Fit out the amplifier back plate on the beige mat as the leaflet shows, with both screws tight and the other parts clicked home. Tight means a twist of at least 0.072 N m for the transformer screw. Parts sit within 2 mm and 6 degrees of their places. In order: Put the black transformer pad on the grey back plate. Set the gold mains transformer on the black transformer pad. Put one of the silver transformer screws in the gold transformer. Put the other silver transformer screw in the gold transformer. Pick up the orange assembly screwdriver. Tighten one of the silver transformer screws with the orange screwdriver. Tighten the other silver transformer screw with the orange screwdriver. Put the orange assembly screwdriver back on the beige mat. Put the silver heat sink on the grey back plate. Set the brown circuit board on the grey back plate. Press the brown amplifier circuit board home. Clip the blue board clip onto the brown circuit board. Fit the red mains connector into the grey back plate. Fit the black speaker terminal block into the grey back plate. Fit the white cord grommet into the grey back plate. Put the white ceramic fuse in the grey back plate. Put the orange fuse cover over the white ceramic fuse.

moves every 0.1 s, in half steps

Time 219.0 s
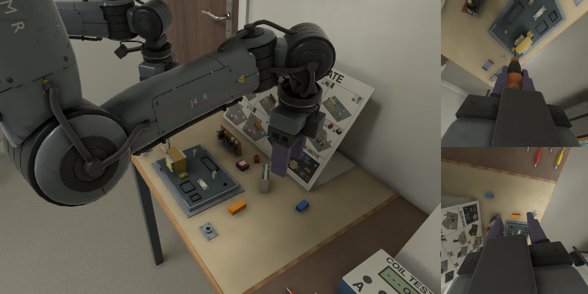C539 R531602361501600499440500420052e464550311 L465609423499600501456501410028e377550415

L499506498502588499500
L499506498502590499500
L500508500500590500500
L500508500500588500500
L500506500500582500500
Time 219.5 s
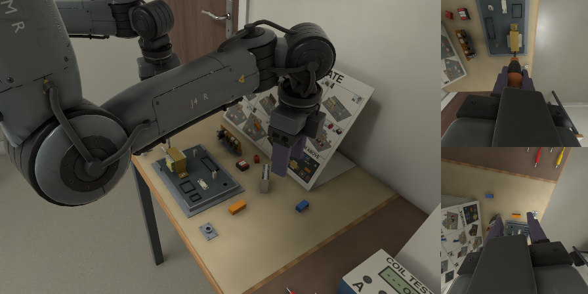C539 R531602361501600499440500420052e464550311 L465609423501600501406501465028e380551414

L500506500500550500500
L497506500500518500500
L497506500
hold
L499506498501500502500
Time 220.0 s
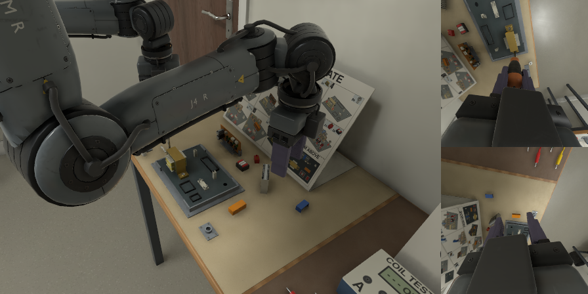C539 R531602361501600499440500420052e464550311 L465609423501600501401502487028e382551413

L499500498501492502500
L497494500500486500500
L497490500500484500500
L499490498500476500500
L502494499500446500500
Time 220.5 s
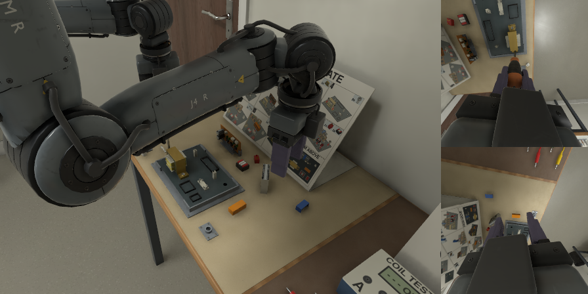C539 R531602361501600499440500420052e464550311 L464608423501600501406502467028e381551412

L499500498500414500500
L497502500500400500500
L497500500500398500500
L499498498500398500500
L499500498500400500500
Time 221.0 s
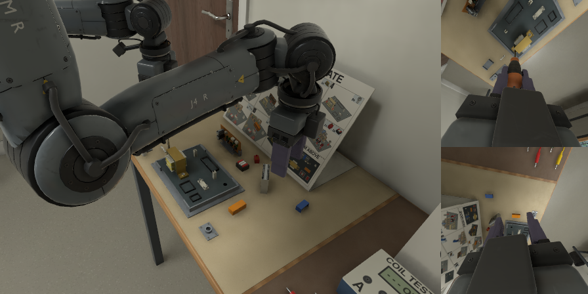C539 R531602361501600499440500420052e464550311 L464608422499600501473501404028e376550415

L500500500500400500500
L502500499500398500500
L500498497500398500500
L500498497500400500500
L500500500500398500500
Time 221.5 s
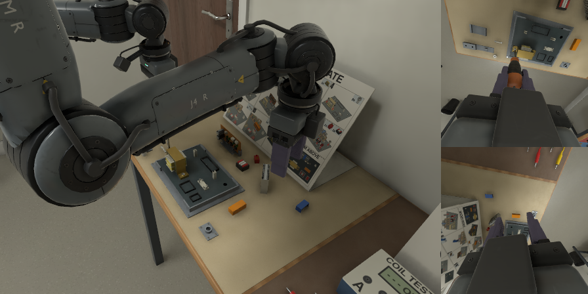C539 R531602361501600499440500420052e464550311 L465608422498600500565501424028e374550419

L501500502500398500500
L503500500500400500500
L504500499501400502500
L503500497501398502500
L502500499502398499500
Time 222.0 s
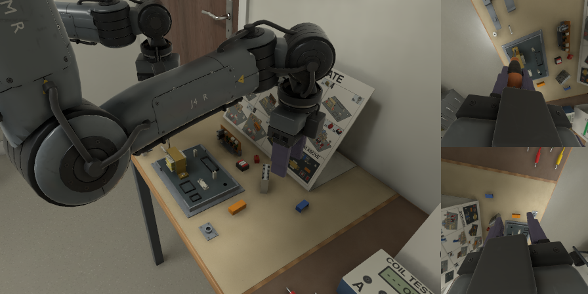C539 R531602361501600499440500420052e464550311 L466608422498600499600502503028e376550423

L501500502500398500500
L503498500500398500500
L504498502500398500500
L500500503500400500500
L501500502500400500500
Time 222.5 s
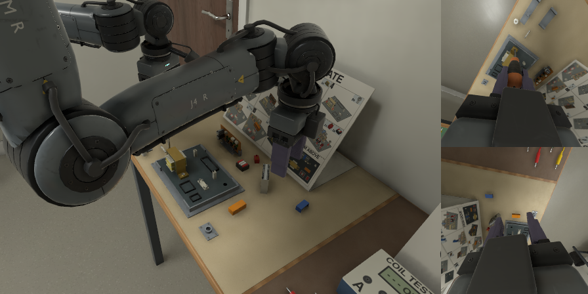C539 R531602361501600499440500420052e464550311 L466608423500600498544502590028e381551426

L504500502501398502500
L504500502501398502500
L500500503500406500500
L498500501500444500500
L502500499501482502500
